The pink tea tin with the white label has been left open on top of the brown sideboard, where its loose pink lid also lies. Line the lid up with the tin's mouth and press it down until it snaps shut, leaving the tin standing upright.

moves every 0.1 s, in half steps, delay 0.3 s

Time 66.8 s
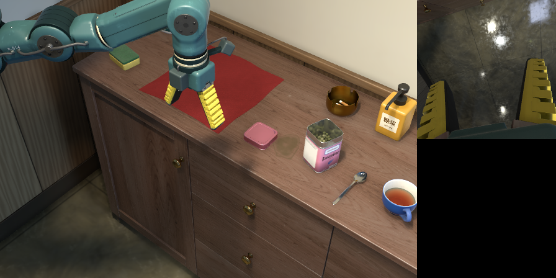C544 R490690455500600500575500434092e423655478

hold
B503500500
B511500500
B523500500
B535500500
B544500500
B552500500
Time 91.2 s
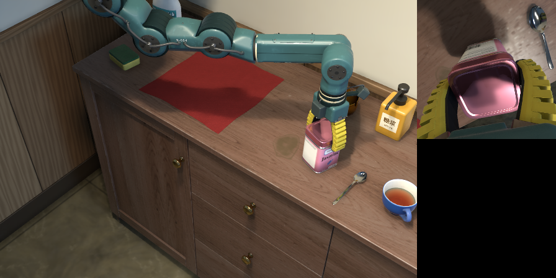C544 R572751498500600500548500412077e503692528

hold
hold
R500502500500500500514
hold
hold
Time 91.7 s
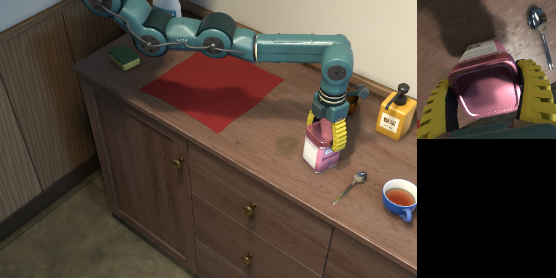C544 R572752498500600500548500412077e503692529

hold
hold
hold
hold
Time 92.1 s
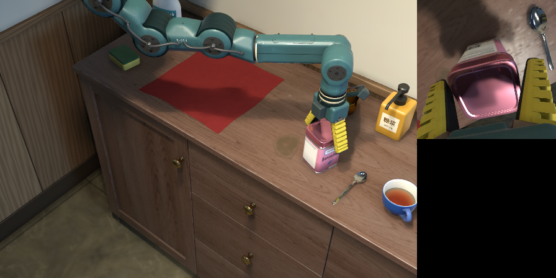C544 R572752498500600500548500412092e503692528

hold
R498490500e500504500
R498478500
R500460500
R500446500
R500434500
R496430500
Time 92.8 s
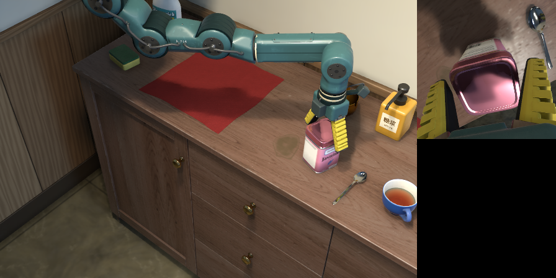C544 R571749498500600500548500412092e503692529

R496422500
R496422500
R494428502
R494436502
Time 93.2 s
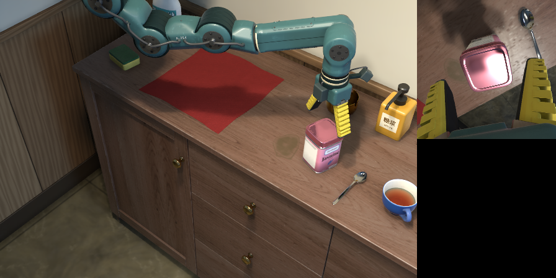C544 R571734498501600500548499412092e503686528

R492450502
R492458500
R492472500
R496484498
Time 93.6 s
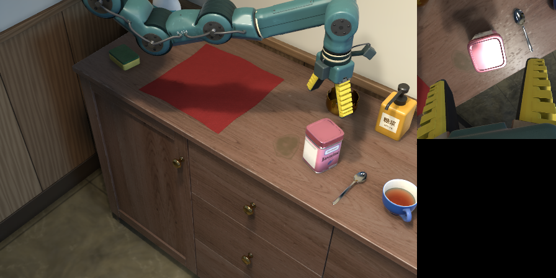C544 R570720498501600500548499412092e504681528

R498494500
R500498500
hold
hold
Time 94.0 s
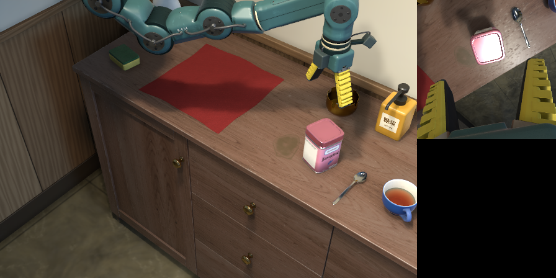C544 R569714498500600500548499412092e504678528

hold
hold
hold
hold
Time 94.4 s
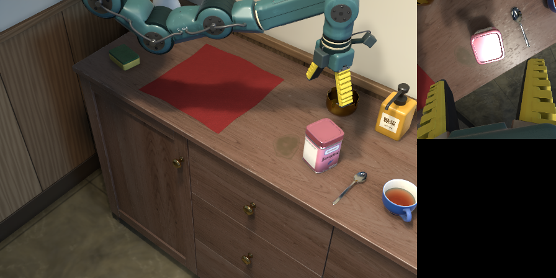C544 R569713498500600500548500412092e504678528

hold
hold
hold
hold
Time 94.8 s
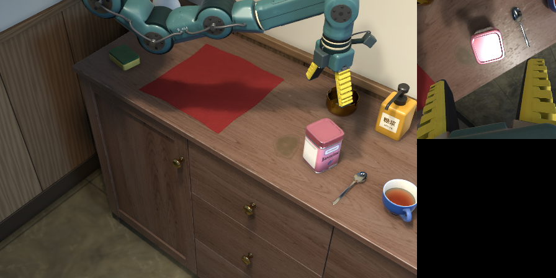C544 R569713498500600500548500412092e504678528

done
